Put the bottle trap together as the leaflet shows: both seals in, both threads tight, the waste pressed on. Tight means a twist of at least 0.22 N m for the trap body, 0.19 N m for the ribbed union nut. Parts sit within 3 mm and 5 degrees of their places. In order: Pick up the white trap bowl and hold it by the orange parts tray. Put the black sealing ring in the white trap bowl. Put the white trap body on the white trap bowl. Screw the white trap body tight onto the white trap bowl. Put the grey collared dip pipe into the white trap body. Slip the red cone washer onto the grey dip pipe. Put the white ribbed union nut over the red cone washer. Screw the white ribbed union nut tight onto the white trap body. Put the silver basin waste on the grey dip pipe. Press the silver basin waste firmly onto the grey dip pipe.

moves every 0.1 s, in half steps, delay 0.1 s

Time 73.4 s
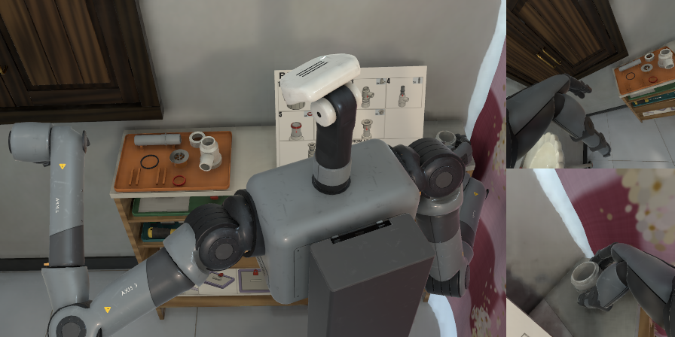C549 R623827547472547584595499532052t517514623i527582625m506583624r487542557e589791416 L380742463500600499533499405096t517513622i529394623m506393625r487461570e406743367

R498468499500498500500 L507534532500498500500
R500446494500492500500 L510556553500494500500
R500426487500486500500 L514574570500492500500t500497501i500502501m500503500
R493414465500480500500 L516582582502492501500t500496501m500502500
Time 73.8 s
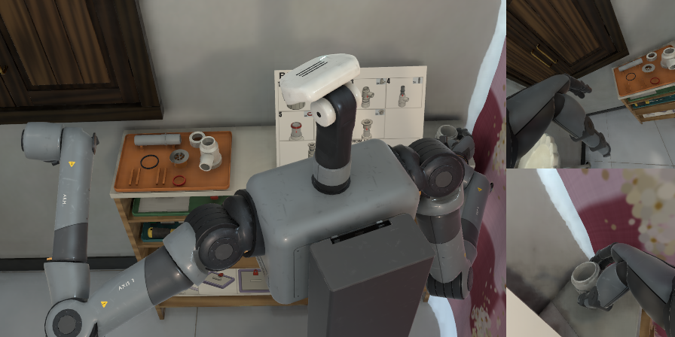C549 R622818546469547583593499536052t517514623i527582625m506583624r487542557e590790414 L381751472500600498535499406096t517513622i529394623m506393625r487460567e405742369

R478412442500476500500 L519584592502490501500t500488503i500506502m500506501r500500498
R448436429500472500500e561426413 L519584592502486501500t500497501i500503501m500504500r500500501
R418464427502470501500e552420418 L519582592503484500500t500495500i499508500m500507500r500500501
R399486437502470501500 L520580596503482500500t500497500i499509500m500509500r500500501e480514585
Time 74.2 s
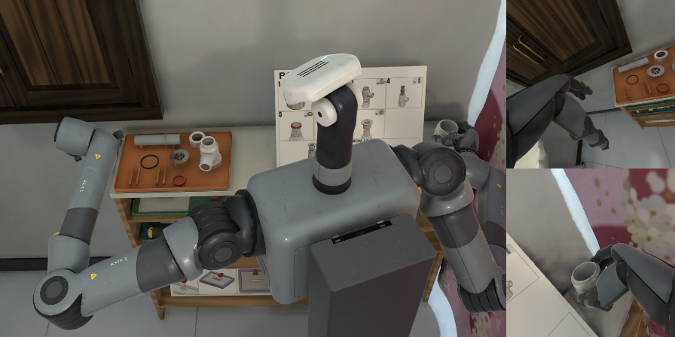C549 R612802531453547574584499554052t517514623i527582625m506583624r486542557e604775395 L386772494500600498545498411089t517505624i528401626m506400625r487460567e398735382

R390500450500470500500 L523576599503480500500t500494500i499509499m500506500e492554598
R384508464500468500500 L528570606503476500500t500491500i499508500m500509500
R380510471502468501500 L531568608502472501500t500490500i500504500m500504500
R378510477502470501500 L534566608503468503500i500504500m500505500
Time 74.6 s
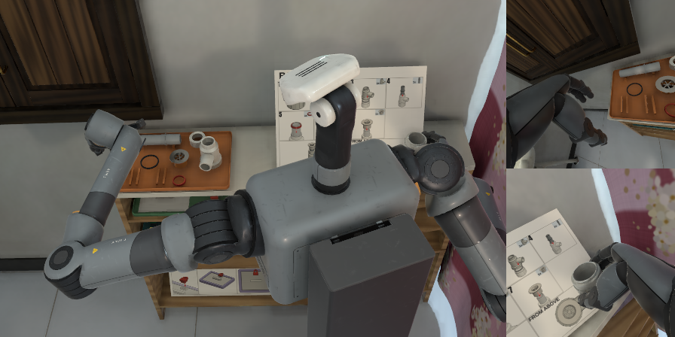C549 R587803522438547562570499571052t517514623i527582625m506583624r487542557e611765390 L390787516501600498560498420068t517495624i527412625m506410625r487460567e399748405

R375510480500470500500 L535568606503464503500t500498500i500503500m500505500
R374508484500470500500 L534570602502460501500i500500499m500502500
R376510488500470500500 L533572597502454501500t500488499i500505500m500506499r500500498
R378514495500470500500 L532582580502452501500t500501500i500501500m500501500r500500499
